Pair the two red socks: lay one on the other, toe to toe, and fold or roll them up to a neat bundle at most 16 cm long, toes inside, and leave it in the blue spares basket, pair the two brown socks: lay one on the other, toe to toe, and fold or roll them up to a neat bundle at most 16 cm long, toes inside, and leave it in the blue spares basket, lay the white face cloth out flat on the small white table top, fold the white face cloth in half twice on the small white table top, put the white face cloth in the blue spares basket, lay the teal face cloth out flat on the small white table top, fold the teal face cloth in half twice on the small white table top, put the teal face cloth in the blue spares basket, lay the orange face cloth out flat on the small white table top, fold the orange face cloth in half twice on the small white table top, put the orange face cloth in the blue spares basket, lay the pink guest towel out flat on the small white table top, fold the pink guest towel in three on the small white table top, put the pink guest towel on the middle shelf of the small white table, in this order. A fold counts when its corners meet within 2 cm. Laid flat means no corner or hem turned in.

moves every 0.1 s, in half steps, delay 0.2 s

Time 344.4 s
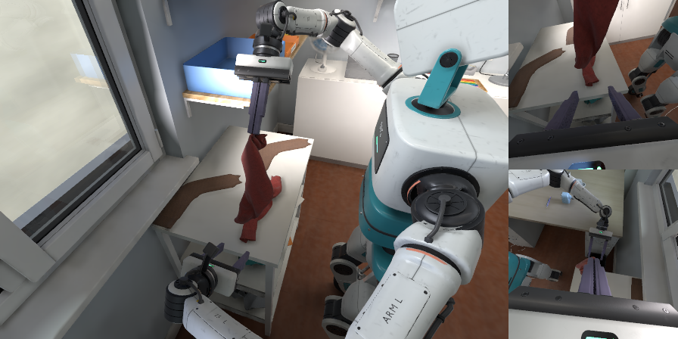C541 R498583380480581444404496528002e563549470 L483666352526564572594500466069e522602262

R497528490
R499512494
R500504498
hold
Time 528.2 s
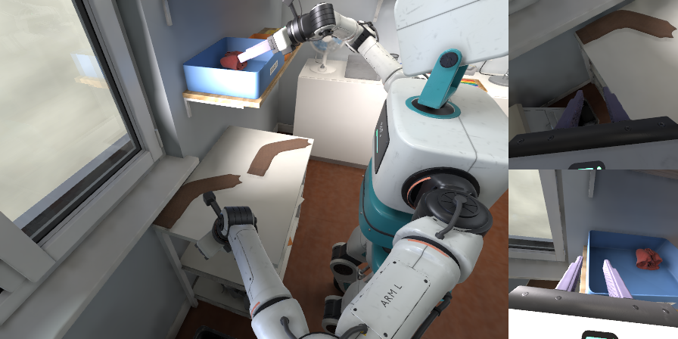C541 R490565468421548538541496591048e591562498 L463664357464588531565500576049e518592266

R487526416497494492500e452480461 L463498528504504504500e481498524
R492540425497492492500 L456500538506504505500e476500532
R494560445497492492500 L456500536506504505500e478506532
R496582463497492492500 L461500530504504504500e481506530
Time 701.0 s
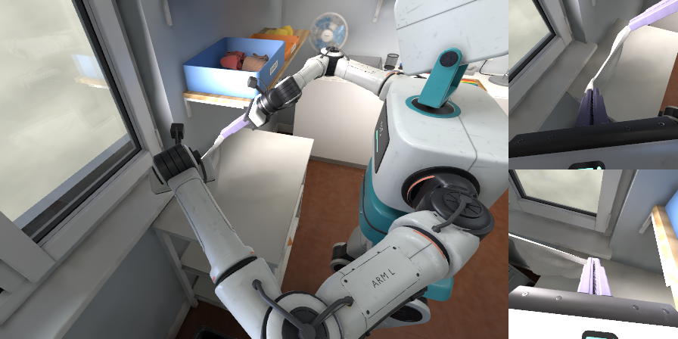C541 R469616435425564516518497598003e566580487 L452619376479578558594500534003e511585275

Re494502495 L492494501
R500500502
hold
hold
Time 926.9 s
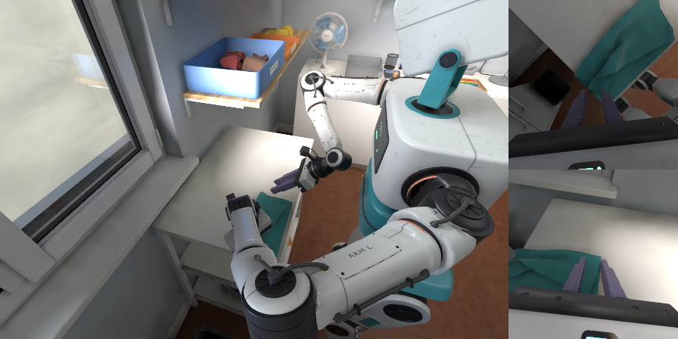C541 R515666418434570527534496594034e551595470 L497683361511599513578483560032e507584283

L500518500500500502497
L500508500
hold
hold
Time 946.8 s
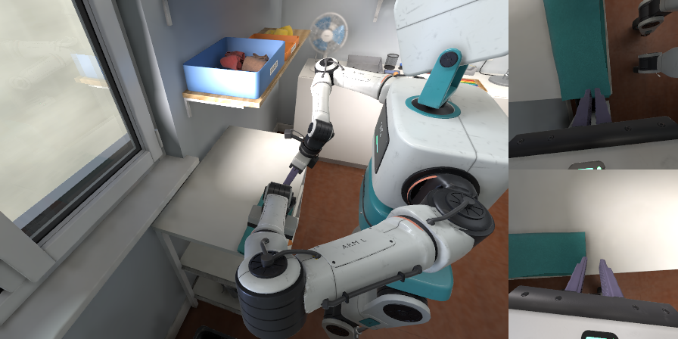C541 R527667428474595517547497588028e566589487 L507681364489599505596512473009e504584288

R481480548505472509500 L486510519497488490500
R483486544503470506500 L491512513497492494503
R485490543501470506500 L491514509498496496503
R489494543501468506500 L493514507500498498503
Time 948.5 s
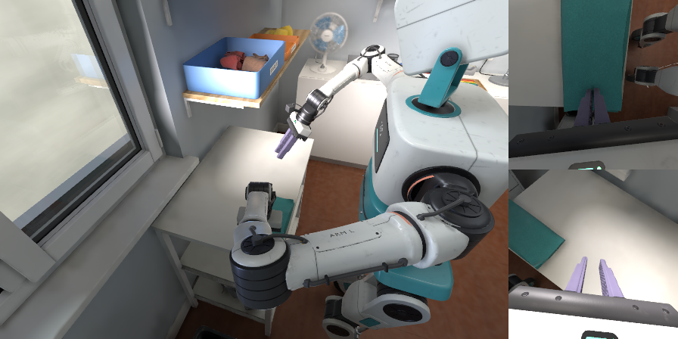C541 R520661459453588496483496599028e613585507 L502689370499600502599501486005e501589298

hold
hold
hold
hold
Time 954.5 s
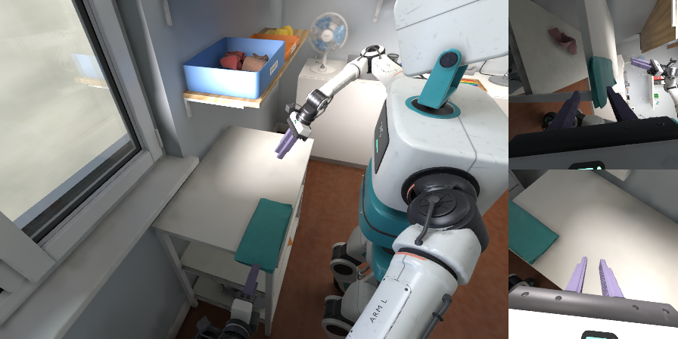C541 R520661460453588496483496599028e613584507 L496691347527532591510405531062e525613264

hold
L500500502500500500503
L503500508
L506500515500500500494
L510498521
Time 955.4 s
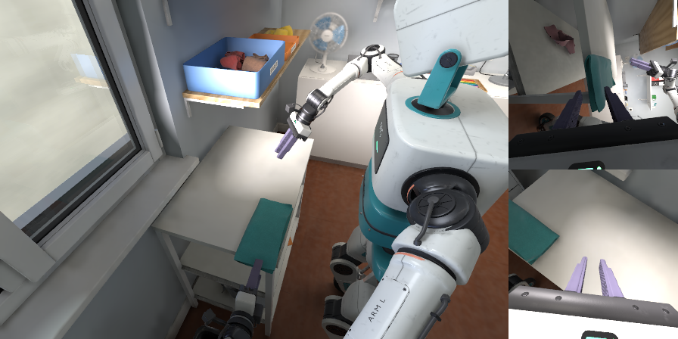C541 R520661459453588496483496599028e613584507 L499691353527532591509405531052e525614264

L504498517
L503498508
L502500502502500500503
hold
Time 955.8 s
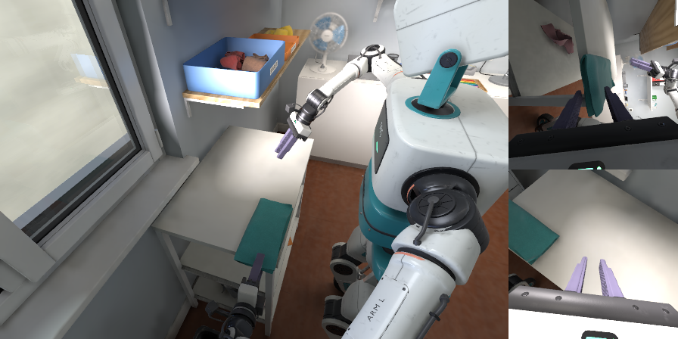C541 R520661459453588496483496599028e613584507 L500690357527532591509405531052e525614265

L500500500500500500500
hold
L500500498500500500503
L500500498500500500495
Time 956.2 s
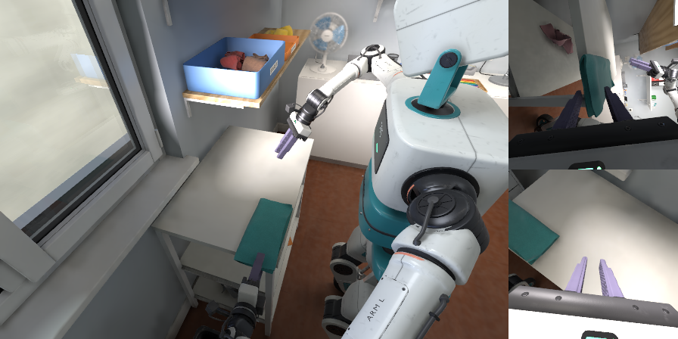C541 R520661459453588496483496599028e613584507 L500690357527532591509405530054e525614265

L500500500
hold
L500500500500500500505
hold
L500500500500500500460
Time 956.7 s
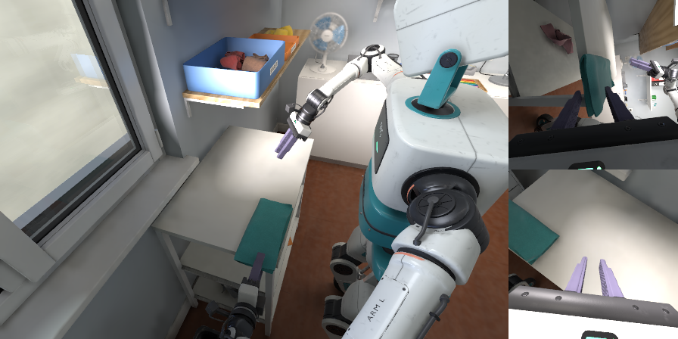C541 R520661459453588496483496599028e613584507 L500690357527532591509405530055e525614265

L500500500500500500460
L500500500500500500460
hold
L500500500500500500473
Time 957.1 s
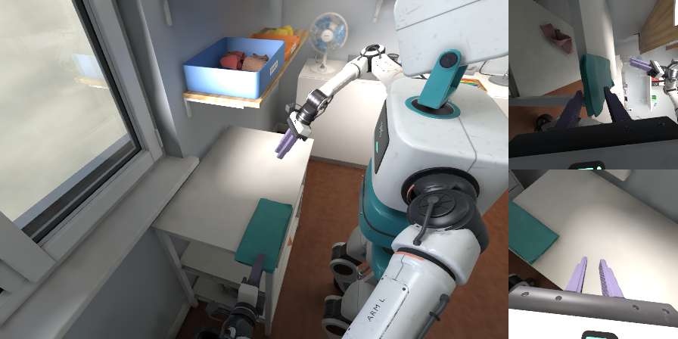C541 R520661459453588496483496599028e613584507 L500690357527532591509405530027e525614265

hold
hold
hold
hold
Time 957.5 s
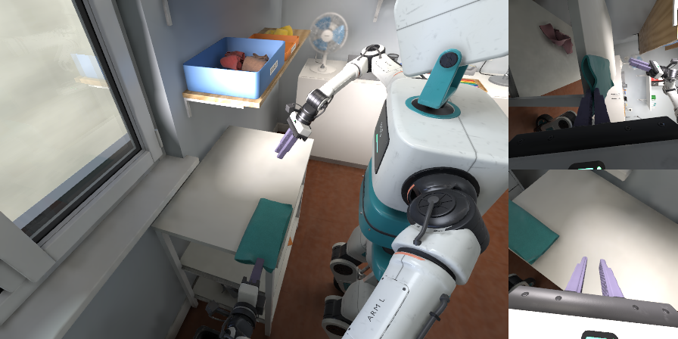C541 R521661459453588496483496599028e613584507 L500690357527531591509405530006e525614265

hold
L500490500496500502500
L500476502490500503500
L501466506485500504500
L503460510481500506500
L504460515475500507500
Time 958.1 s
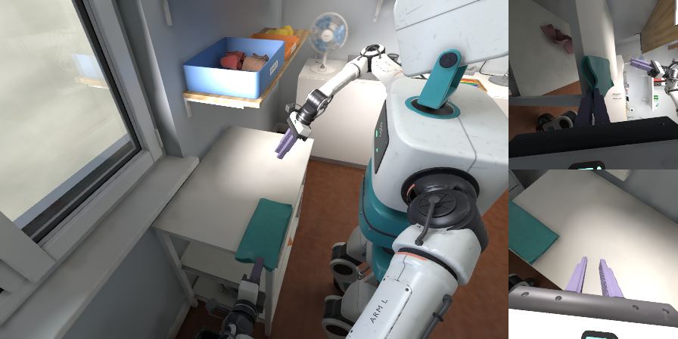C541 R520661459453588496483496599028e613584507 L500686357526536589510407535005e526609261

L504462517471500509500
L504464521471500509500
L506466523469502509500e485450504
L507468527469502511500e476446514
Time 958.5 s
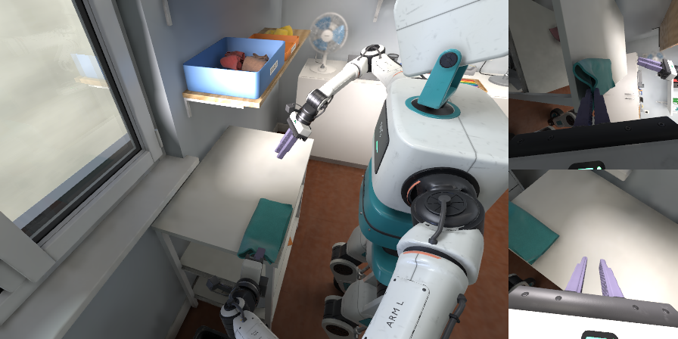C541 R520661459453588496483496599028e613584507 L501679360523552582515415550005e527600257

L507470531469500511500e472450521
L507472533469500511500e469456531
L507474531467500511500e462458540
L507476531467498509500e456454552
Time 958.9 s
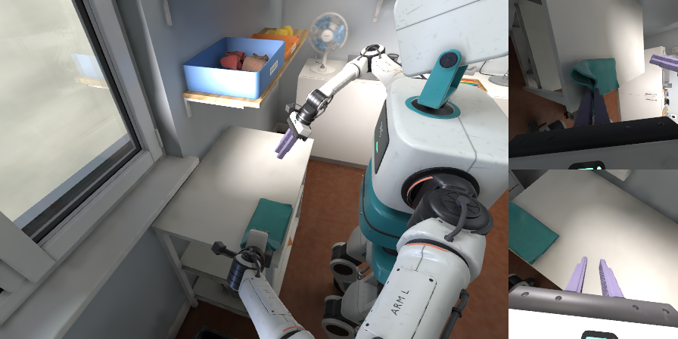C541 R520661459453588496483496599028e613584507 L503671367518573566523432569005e521587262

L509476533469498509500e453448565
L513478534469500509500e454446576
L512478536469500511500
L510482537470500513500
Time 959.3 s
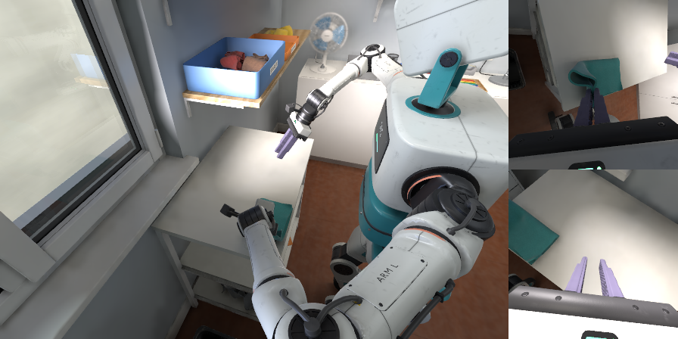C541 R520661459453588496483496599028e613584507 L505666374513586549527449582005e514579271

L510490541474500513500
L510498541474500515500
L510504537472498517500
R500500500498498500500 L510508535470498515500
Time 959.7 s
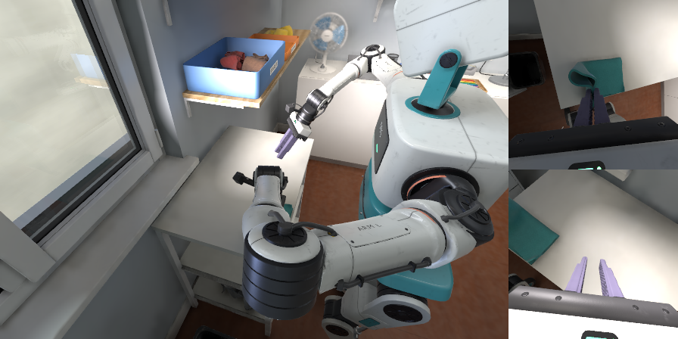C541 R520661459453588496483496599028e613584507 L508663382504596529531471591005e506568291

L510514535471498511500
R500500502500500500500 L512520536473498505500
L516524536478498500500
L516524538484498498500
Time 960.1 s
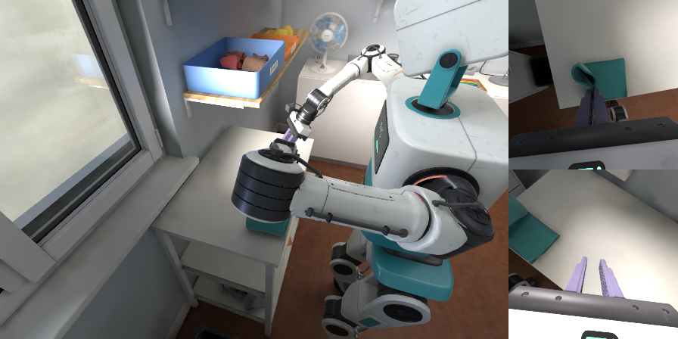C541 R520661459453588495483496598028e613584507 L510666391492600505532498595005e504563324

L516524538490500501500
L514528538492502503500
L510532535489500505500
L509536533487500505500
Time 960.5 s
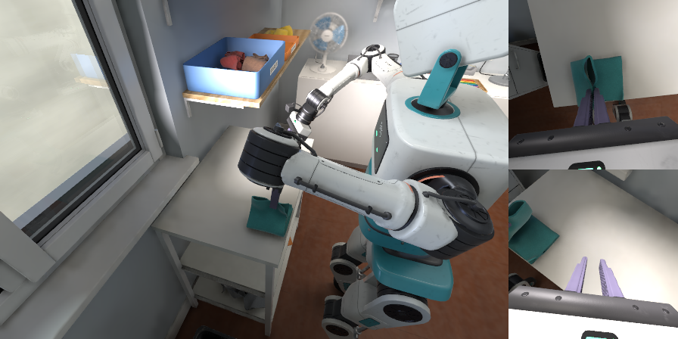C541 R520661460453588495483496598028e613584507 L513671398493600494531508595005e505566336

L509536529487500505500
L510528523489500505500
L508520517492500503500
L503510508
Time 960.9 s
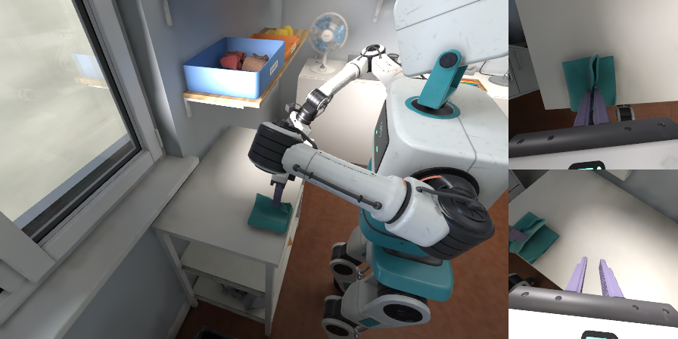C541 R520661460453588495483496598028e613584507 L516679406489598484530519593005e510574353

hold
L500500500
hold
hold
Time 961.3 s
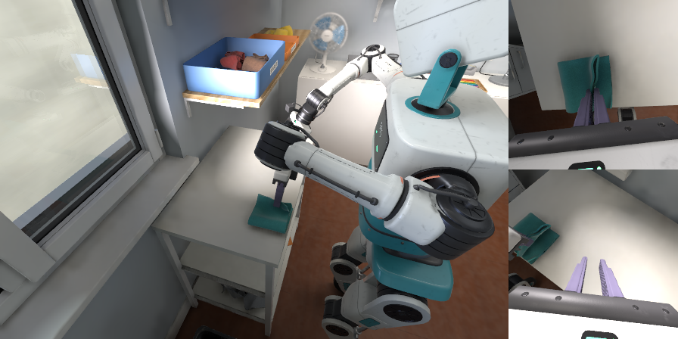C541 R520661460453588495483496598028e613584507 L517681408488598481530522593005e511576356

L502504504498500500500
L503508508
L505510513498500502500
L502510514498500502500
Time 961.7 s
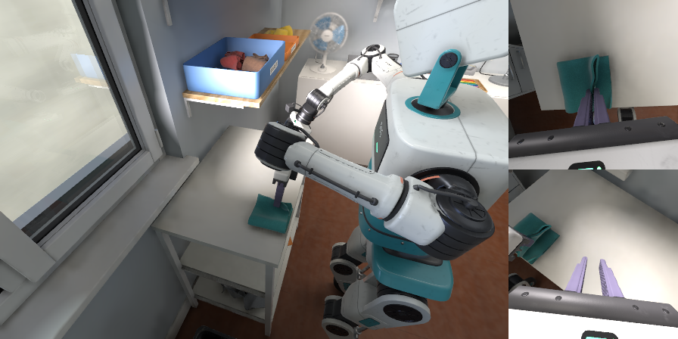C541 R520661460453588495483496598028e613584507 L517682409489597481530522593005e512576356

L502510514e505522513
L502510514e501530508
L502508514
L501506510
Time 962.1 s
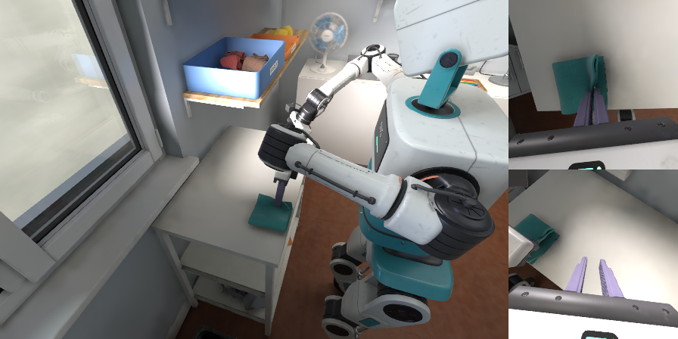C541 R521661460453588495483496598028e613584507 L518684412488597479530523593005e513580359

L501502506
hold
hold
hold
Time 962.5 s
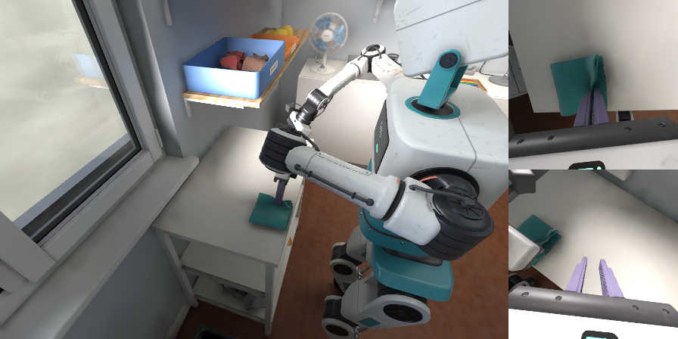C541 R520661460453588495483496598028e613584507 L518685413488597480530523593005e514582360

L500500500500500500514
L500500500500500500507
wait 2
L500500500498500500504
L500500502
L503500506500500500520e500508500
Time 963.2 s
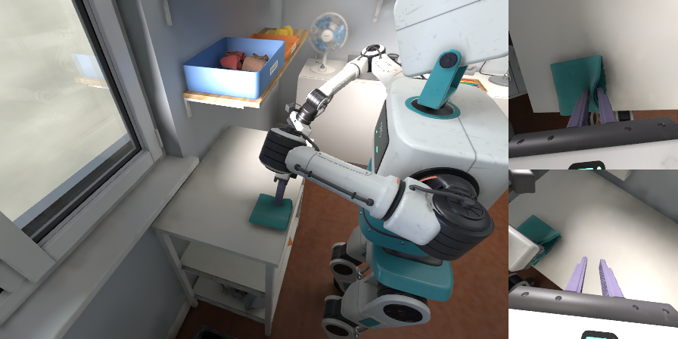C541 R520661460453588495483496598028e613584507 L518685414488597480530523593019e514582360

L505498509e500514502
L503496510500500500521e503508506
L503494510
L503490508
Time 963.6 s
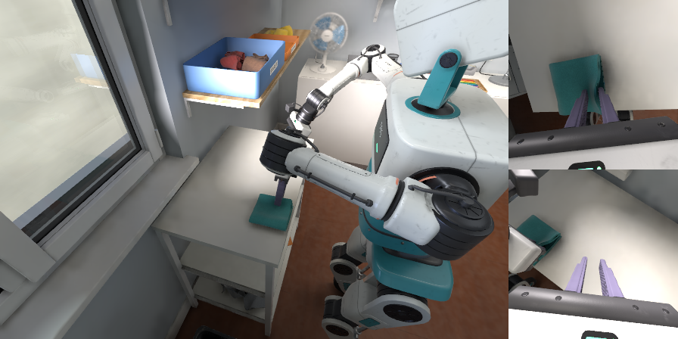C541 R520661460453588495483496598028e613584507 L519685415488597479530523592033e514584361

L501480506
L498468504
L496458496
L495454487
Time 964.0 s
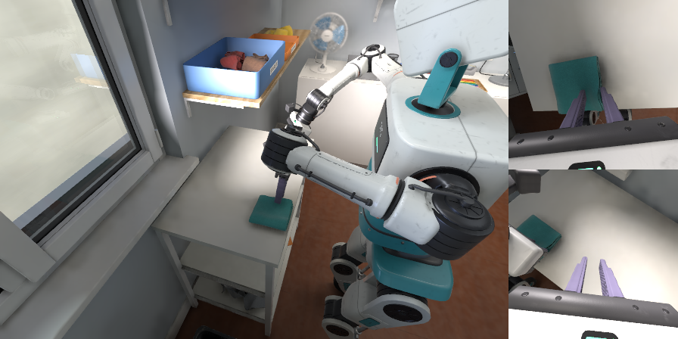C541 R520661460453588495483496598028e613584507 L519682417488597479530523592034e515583362

L495466489
L498486496
hold
hold
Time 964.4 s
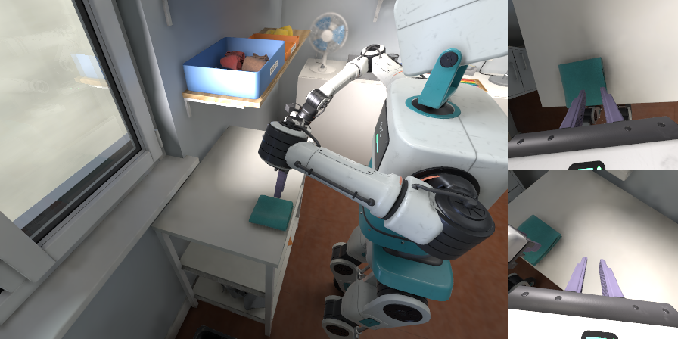C541 R520661459453588495483496598028e613584507 L518673415488597480530523593034e513577359

L491496493504500502500
L482490484507500507500
L474482477511502507500
L473480471513502507500
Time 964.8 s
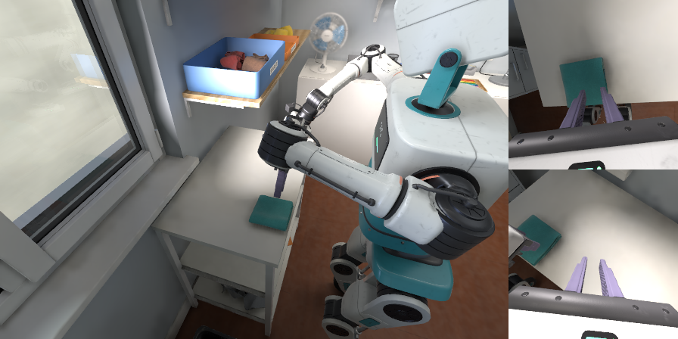C541 R521661460453588495483496598028e613584507 L518673414487597480530522593034e513577358

L473480469515502506500
L477482469516502504500
L482486476512500501500
L488492485508500499500
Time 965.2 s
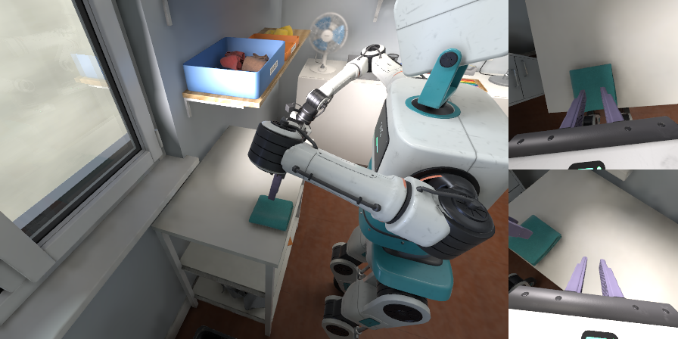C541 R520661460453588495483496598028e613584507 L512669409482598491530514594034e508570347

L493496493
L496498498502500500500
hold
L500500500
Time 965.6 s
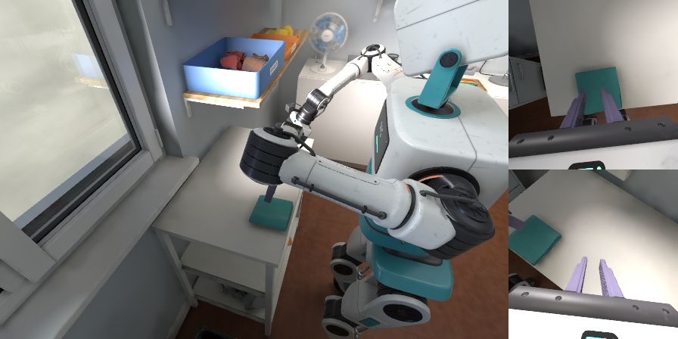C541 R520661460453588495483496598028e613584507 L509666405482598498531508595034e505568338

L502502500500500500489
L512508499502500496500
L521518496505500494478
L523528494507500495500
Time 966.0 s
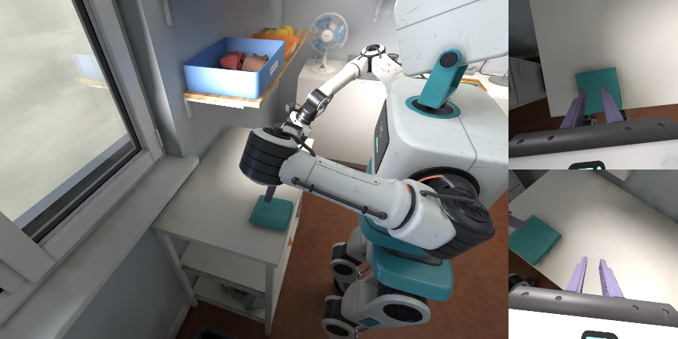C541 R520661460453588495483496598028e613584507 L509667405482598499531507595031e505568338

L523538494507500495497
L519544496505500494500
L514548498e499526512
L510548499e500526516
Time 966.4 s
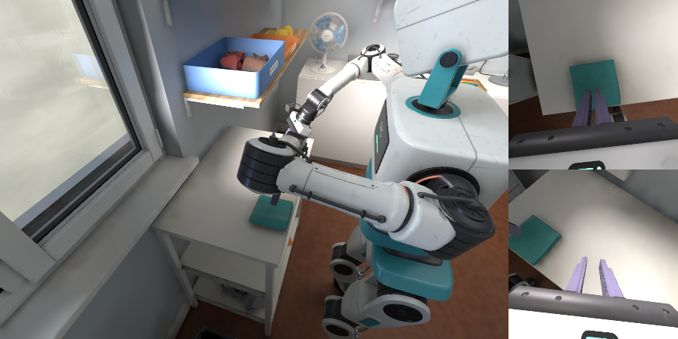C541 R520661460453588495483496598028e613584507 L514673404486599503531501595009e504572336

L508546501e500524514
L504536500
L504526500500500500503
L502512500500500500503
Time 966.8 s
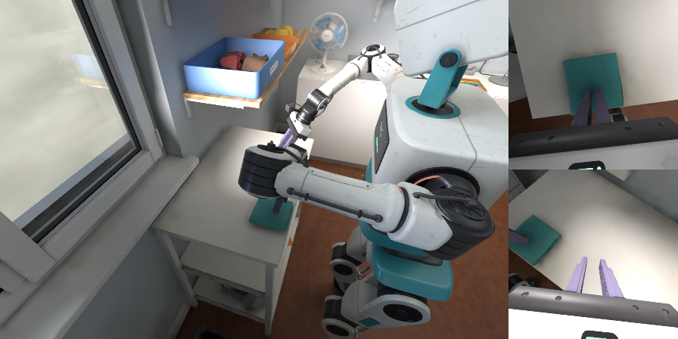C541 R520661460453588495483496598028e613584507 L516684404487599503531501595009e503577339

L502504500500500500503
L500500500500500500497
L500500500500500500497
hold
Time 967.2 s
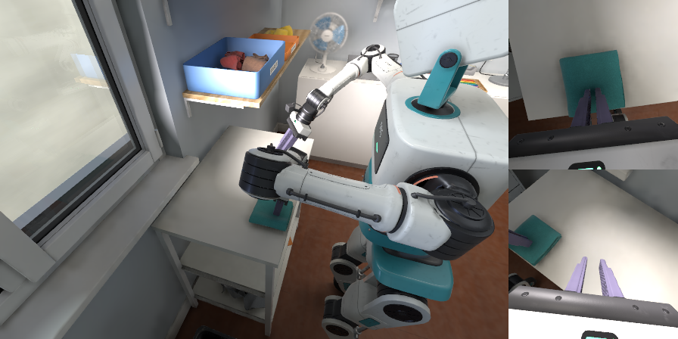C541 R520661460453588495483496598028e613584507 L517686404487599503531501595012e503580340

L500500500500500500497
L500500500500500500504
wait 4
L500502500
hold
L500502500
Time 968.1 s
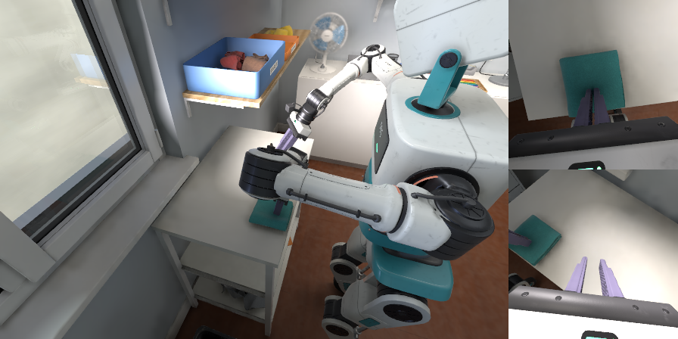C541 R520661460453588495483496598028e613584507 L517686404487599503531501595006e503580340

L500502500
L500504500
hold
L502502498
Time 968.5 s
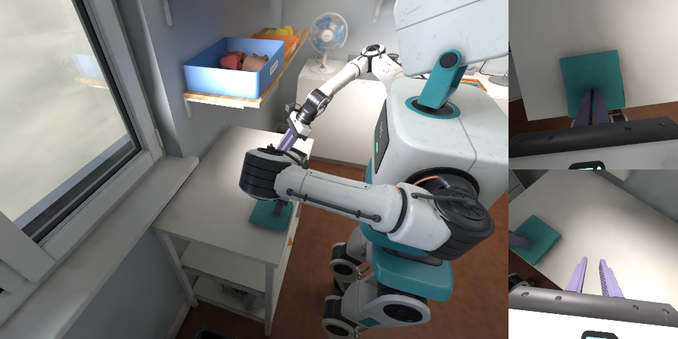C541 R520661460453588495483496598028e613584507 L517687404487599503531501595006e503580340

L508502497
L513502495
L513502495
L513502495
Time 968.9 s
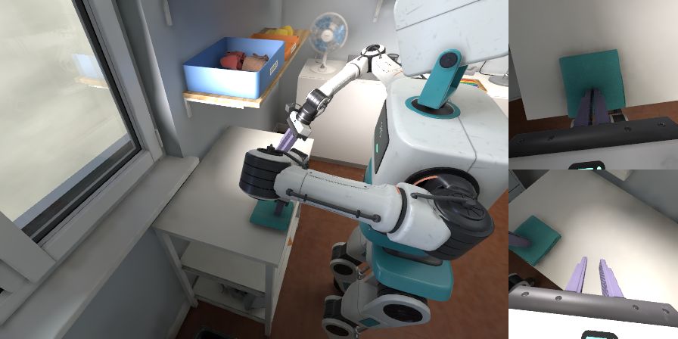C541 R520661460453588495483496598028e613584507 L518687403487599503531501595006e503580340

L513502495
L515502496
L514502498
L512502497
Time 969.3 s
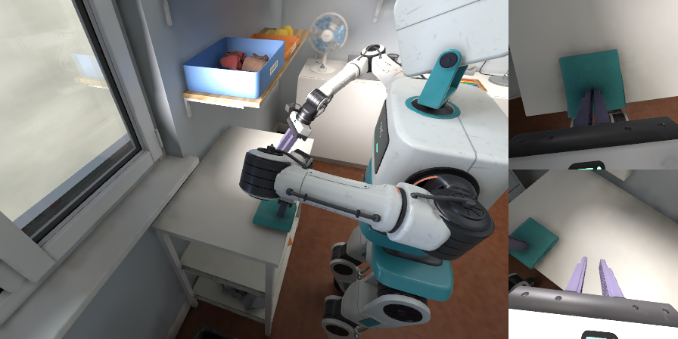C541 R520661460453588495483496598028e613584507 L521687402487599503531501595006e504580340

L513500495
L513500495
L513502495
L510502497
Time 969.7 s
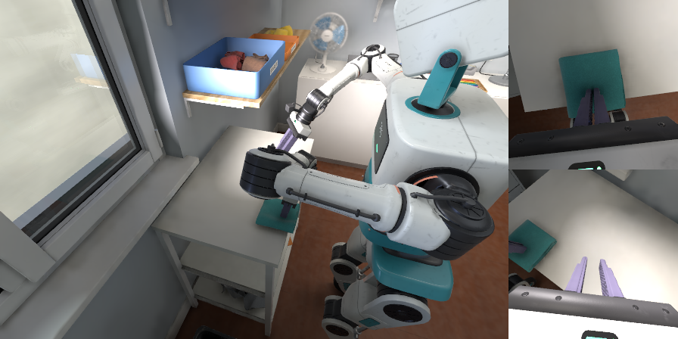C541 R520661460453588495483496598028e613584507 L523687401487599503531501595006e504580341

hold
hold
hold
R507502491496502502503 L496480498500500500503
R514502481490502501508 L490458495502500502505
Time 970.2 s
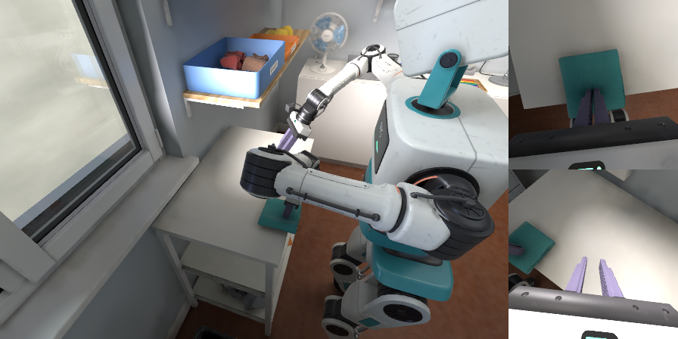C541 R520661460453588495483496598028e613584507 L525688401487599503531501595006e504581341

R523504476486504500500 L485440490502500504500
R527508473482508500506 L482428484501500506509
R530510467478510502500 L474422477503504508500e504440460
R530510461476512501505 L467426472505508513505
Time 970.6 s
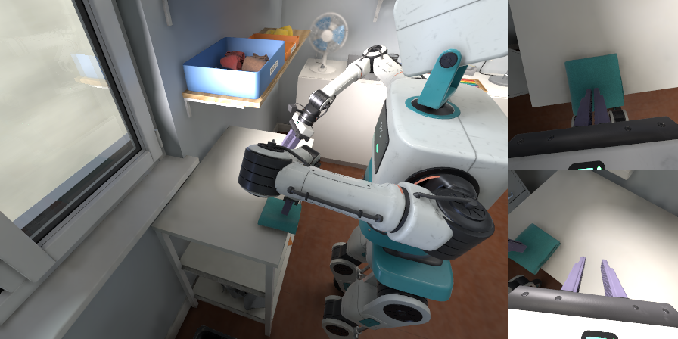C541 R523661456453588491485502599036e616585507 L523679400485599504531501595009e503575338

R531510459474514499500 L463434466504512515500
R528508463472516497505 L462440462504518515504
R528508465472516497500 L462442460506522517500
R528510463472514497504 L462442460508524517504
